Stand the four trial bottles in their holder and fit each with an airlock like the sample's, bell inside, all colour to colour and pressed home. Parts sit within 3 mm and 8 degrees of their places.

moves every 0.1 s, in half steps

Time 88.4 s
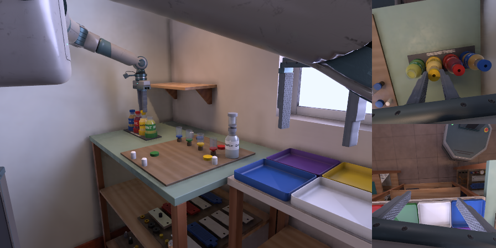C513 R559535361500600500457500590128e533495285 L435560584500600500439500579033e368459543

L500506496
L498506496
hold
hold
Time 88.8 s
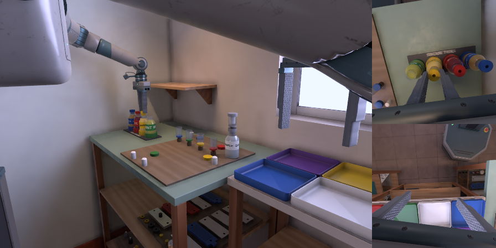C513 R559535361500600500457500590128e533495285 L435561584500600500439500579033e369459543

hold
L499504498
L502512499
L502518499
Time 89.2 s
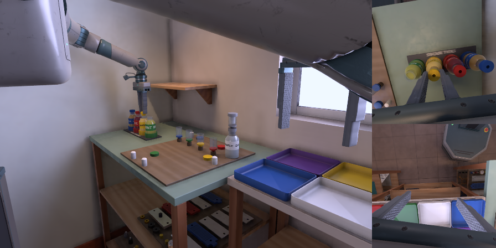C513 R559535361500600500457500590128e533495285 L435563584500600500439500579033e369459543

L500518500
hold
hold
L499502498
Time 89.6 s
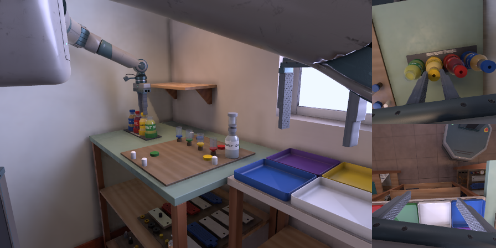C513 R559535361500600500457500590128e533495285 L435564584500600500439500579033e370460543

L499498498
L499494498
L499492498
hold
